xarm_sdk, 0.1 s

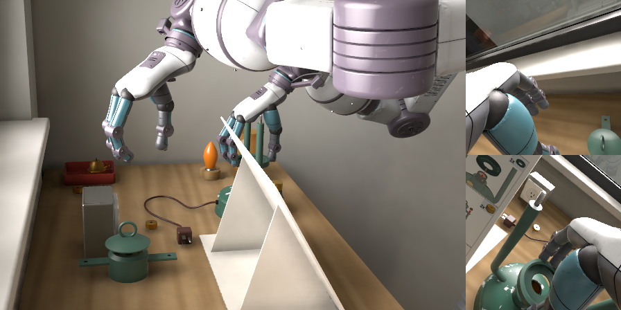R 507 -278 138, 0 0 -100, 98 22 0, 74, tips 21 11 153, 34 105 155, 9 106 154. L 749 75 272, 0 0 -100, -76 -65 0, 61, tips 21 -17 153, 33 -99 155, 9 -99 154. Base. Camera 724 1145 598, -11 -95 -30, -99 11 3
right.set_servo_cartesian([506.7, -277.8, 138.0, -179.9, 0.1, 102.8])
right.set_gripper_position(532)
right.move_thumb(20.9, 10.8, 153.3)
right.move_index(33.7, 105.0, 154.8)
right.move_middle(9.2, 106.2, 154.4)
left.set_servo_cartesian([749.3, 74.6, 272.4, 179.9, 0.0, -49.7])
left.set_gripper_position(438)
left.move_thumb(21.1, -17.1, 153.0)
left.move_index(33.4, -99.1, 154.5)
left.move_middle(9.3, -98.6, 154.0)
base.move(0.0, 0.0, 0.0)

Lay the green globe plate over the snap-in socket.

right.set_servo_cartesian([505.4, -277.5, 129.9, -180.1, 0.6, 102.8])
right.set_gripper_position(422)
right.move_thumb(21.7, 34.8, 151.3)
right.move_index(32.6, 93.8, 154.5)
right.move_middle(9.2, 93.1, 152.4)
left.set_servo_cartesian([749.2, 74.6, 272.4, 179.9, 0.0, -49.7])
left.set_gripper_position(441)
left.move_thumb(21.2, -17.0, 153.0)
left.move_index(33.3, -99.0, 154.4)
left.move_middle(9.3, -98.6, 153.9)
